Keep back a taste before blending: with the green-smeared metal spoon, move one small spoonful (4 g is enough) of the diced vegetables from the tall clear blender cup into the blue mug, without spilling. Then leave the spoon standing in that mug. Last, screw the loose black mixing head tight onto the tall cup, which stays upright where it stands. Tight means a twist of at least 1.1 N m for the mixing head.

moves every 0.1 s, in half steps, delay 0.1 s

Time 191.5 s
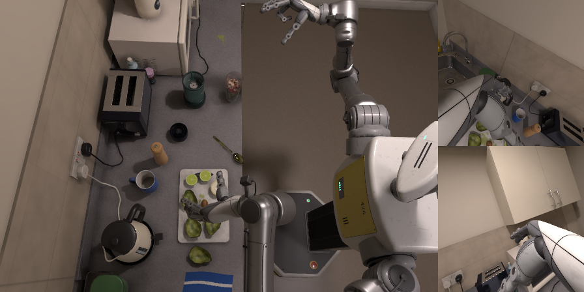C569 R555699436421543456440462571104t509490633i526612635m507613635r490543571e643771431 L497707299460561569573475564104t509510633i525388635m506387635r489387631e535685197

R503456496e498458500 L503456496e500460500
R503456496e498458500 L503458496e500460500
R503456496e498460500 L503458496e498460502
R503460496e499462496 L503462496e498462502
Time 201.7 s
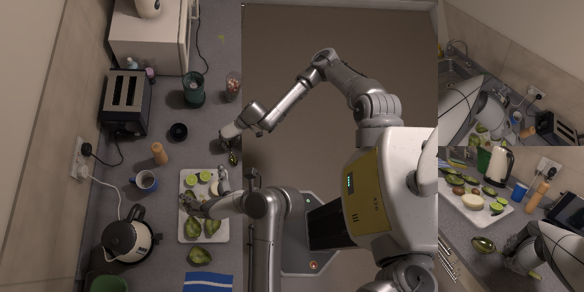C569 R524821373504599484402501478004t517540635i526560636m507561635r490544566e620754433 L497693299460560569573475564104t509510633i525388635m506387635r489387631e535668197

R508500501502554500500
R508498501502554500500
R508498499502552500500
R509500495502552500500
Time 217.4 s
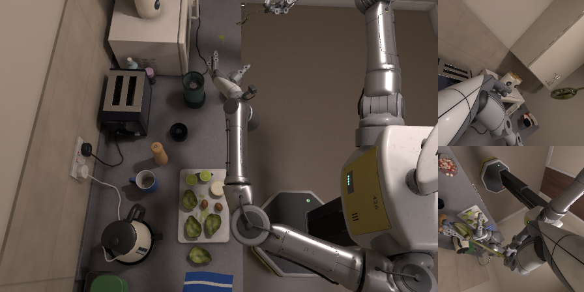C569 R543667422434513426563563455000t517542633i526555636m508555635r489547560e634679449 L520719414531517594595499469104t509510633i525388635m506387635r489387631e530704272

Rt496519492
Rt496519492
Rt496519492i497490496m498492496
R505498495t495519492 L505496495
R505496493t495519493 L507494493
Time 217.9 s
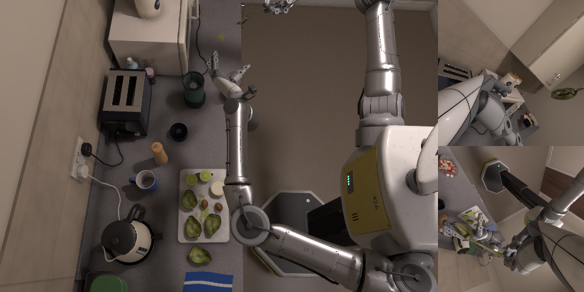C569 R543667422433514427563563455000t517542633i526555636m508556635r489547560e634679449 L520719414530517594595499469104t509510633i525388635m506387635r489387631e530704272

Rt495519492
Rt495519492
Rt495519492
Rt495519492
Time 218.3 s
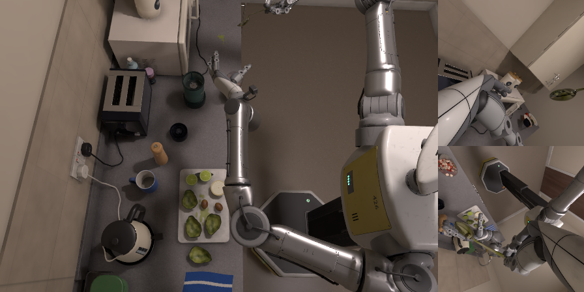C569 R543667422433514427563563455000t517542633i526555636m507555635r489547560e635679449 L520719413530517594595499469104t509510633i525388635m506387635r489387631e530705272

R503502496t495519492 L502500498
R503508496t495519492i497489495e496506499 L502506498e503506507
R505514497t495519492e496516499 L503516496e503516507
R505522497t495519493e496524499 L503524496e501524506
R503530496t495519493e496530499 L503530496e501530506
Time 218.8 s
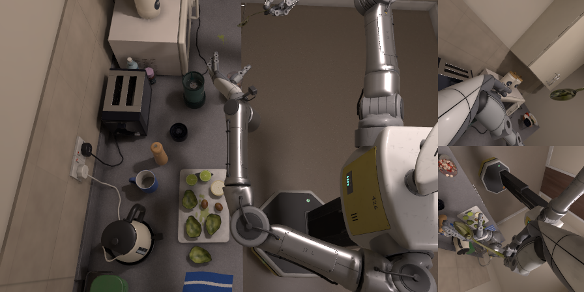C569 R543669422433514427563563455000t517542633i527555635m507555635r489547560e635681449 L520721413530517594595499469104t509510633i525388635m506387635r489387631e530707272

R503538496t494519492i496490496e496536499 L503538496e503538507
R503544496t494519492e500538500 L505544497e503544507
R505550497t494519492e502540500 L505550497e503548507
R505546497t494518492i497488495e500540500 L505546497e503544507
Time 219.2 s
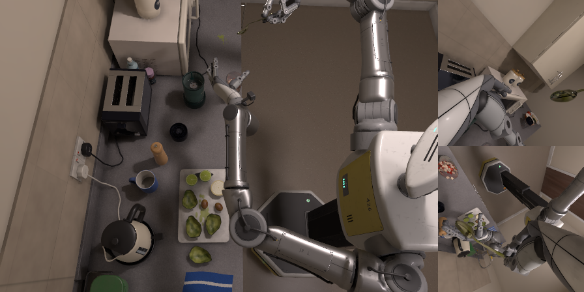C569 R543678422433514427563563455000t517542633i526556636m507555635r489547560e635689449 L520729413530517594595499469104t509510633i525388635m506387635r489387631e530715272

R505538497t494518493e496538499 L502540498e503540507
R503536496t494518493e494536499 L502536498e503536507
R503538496t494519492e496538499 L503538496e501538506
R503540496t494519492e496540499 L505540497e501538506
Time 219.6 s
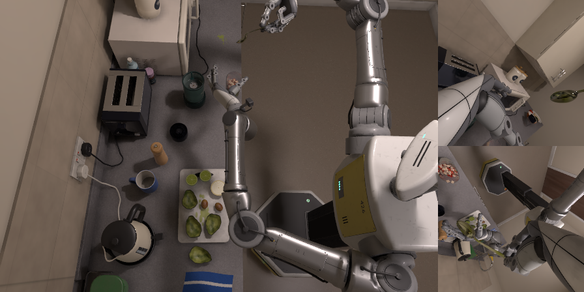C569 R543688422433514427563563455000t517542633i526556636m507555635r489547560e635699449 L520739413530517594595499469104t509510633i525388635m506387635r489387631e530725272

R503540496t494519492e496540499 L505540497e501540506
R505542497t493519492e496542499 L503542496e503542507
R505538497t493519492e496540499 L503540496e503540507
R503540496t493519492e498538500 L502540498e503540507
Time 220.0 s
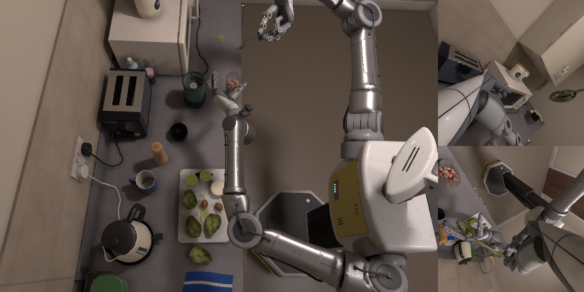C569 R543697422433514427563563455000t517542633i526556636m507555635r489547560e635708449 L520749413530517594595499469104t509510633i525388635m506387635r489387631e530734272

R503540496t493519492e498536500 L502538498e503538507
R503534496t493519492e496534499 L503534496e501534506
R505536497t493518492e496536499 L505536497e501536506
R505542497t493518492e498540500 L505542497e501542506
